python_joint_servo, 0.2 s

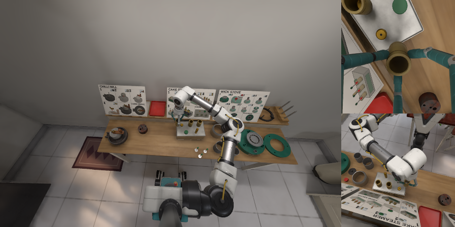R joints 92 27 -81 86 -90 100 115, 539 -37 227, -2 0 -100, -56 83 1, 34, tips 0 -23 198, 21 12 199, -21 11 199. Torso joints 365. Base. Camera 74 -2 1076, 54 3 -84, 5 -100 0
arm.servo_j([1.606, 0.476, -1.405, 1.495, -1.566, 1.749, 2.003])
arm.gripper.move(0.034)
arm.move_thumb(0.000, -0.023, 0.198)
arm.move_index(0.021, 0.012, 0.199)
arm.move_middle(-0.021, 0.011, 0.199)
torso.move(0.365)
base.move(0.000, 0.000, 0.000)

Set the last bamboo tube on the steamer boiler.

arm.servo_j([1.575, 0.535, -1.421, 1.455, -1.601, 1.718, 1.899])
arm.gripper.move(0.019)
arm.move_thumb(0.000, -0.012, 0.195)
arm.move_index(0.005, 0.003, 0.193)
arm.move_middle(-0.004, 0.002, 0.193)
